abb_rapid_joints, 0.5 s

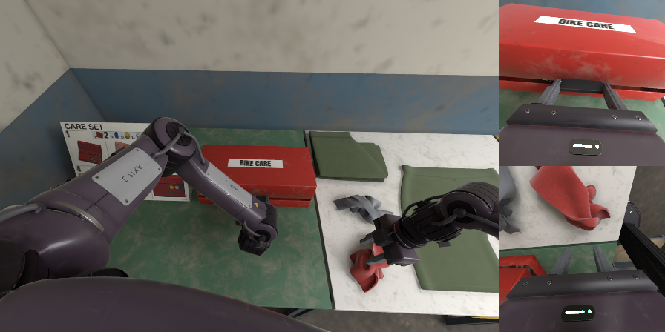R joints 83 62 -109 106 -59 3 27, 407 -238 133, -7 24 -97, -96 -26 0, 44. L joints 72 10 -132 90 -61 -76 18, 498 118 76, 83 22 -51, 26 -97 0, 80. Torso joints 854. Base. Head 17 52. Camera 129 21 758, 59 18 -79, 30 -96 0
T_ROB_R: MoveAbsJ [82.7,61.5,-109.3,105.6,-59.3,2.9,26.9], vmax, fine, tool0;
T_ROB_R: g_MoveTo 43.7;
T_ROB_L: MoveAbsJ [72.3,9.9,-131.8,89.9,-61.4,-76.1,18.3], vmax, fine, tool0;
T_ROB_L: g_MoveTo 80.0;
Set_torso [854.0];
Set_base [0.0,0.0,0.0];
Set_head [17.2,51.7];

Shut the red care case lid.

T_ROB_R: MoveAbsJ [82.8,61.6,-109.3,105.8,-59.3,2.9,26.9], vmax, fine, tool0;
T_ROB_L: MoveAbsJ [72.3,9.3,-132.9,89.6,-59.8,-75.6,18.3], vmax, fine, tool0;
T_ROB_L: g_MoveTo 68.1;
Set_base [-0.1,0.0,0.0];
